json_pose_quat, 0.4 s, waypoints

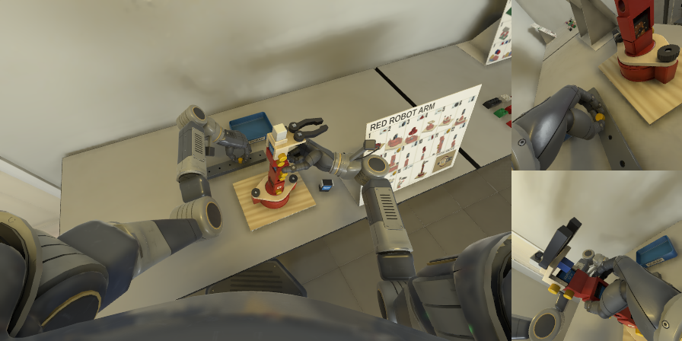R 399 -53 960, -41 91 1, 91 41 0, 42, tips 16 15 125, 24 72 126, 6 72 125, -10 43 56, -22 42 51. L 519 75 762, -11 -7 -99, -30 95 -3, 9, tips 16 -35 124, 25 -58 125, 6 -59 124, -10 -43 56, -22 -42 51. Base. Head 2 61. Camera 98 2 1439, 48 2 -87, 3 -100 0
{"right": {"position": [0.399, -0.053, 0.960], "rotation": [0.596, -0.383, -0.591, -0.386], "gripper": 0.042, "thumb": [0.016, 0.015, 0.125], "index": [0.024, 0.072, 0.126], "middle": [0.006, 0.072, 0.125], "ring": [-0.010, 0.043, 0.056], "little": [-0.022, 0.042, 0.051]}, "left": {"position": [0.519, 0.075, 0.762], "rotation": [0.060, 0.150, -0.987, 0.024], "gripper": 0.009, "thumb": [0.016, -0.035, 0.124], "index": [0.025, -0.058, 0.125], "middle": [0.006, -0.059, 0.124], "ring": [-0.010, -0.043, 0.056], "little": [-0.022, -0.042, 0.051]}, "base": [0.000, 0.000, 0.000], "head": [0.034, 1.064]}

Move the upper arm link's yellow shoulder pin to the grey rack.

{"right": {"position": [0.400, -0.054, 0.958], "rotation": [0.596, -0.385, -0.591, -0.384], "gripper": 0.027, "thumb": [0.016, 0.053, 0.113], "index": [0.021, 0.052, 0.120], "middle": [0.005, 0.054, 0.118], "ring": [-0.010, 0.043, 0.055]}, "left": {"position": [0.518, 0.076, 0.760], "gripper": 0.015, "thumb": [0.015, -0.031, 0.124], "index": [0.025, -0.062, 0.126], "middle": [0.006, -0.063, 0.124], "ring": [-0.011, -0.043, 0.056], "little": [-0.021, -0.041, 0.051]}}
